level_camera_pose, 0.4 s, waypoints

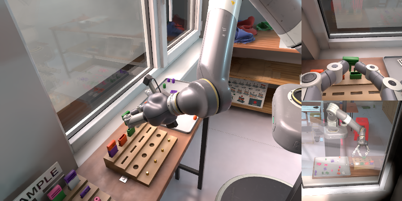R -93 400 515, -74 49 45, 55 6 84, 10, tips 0 -17 176, 30 113 167, 0 16 179, -30 110 167. Camera 552, -5 56 83, 100 8 0
R477600379426549545555506584010t500500500i500500500m500500500r500500500

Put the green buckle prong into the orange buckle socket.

R472604370418534546550501587000t500502499i500504497m500494498
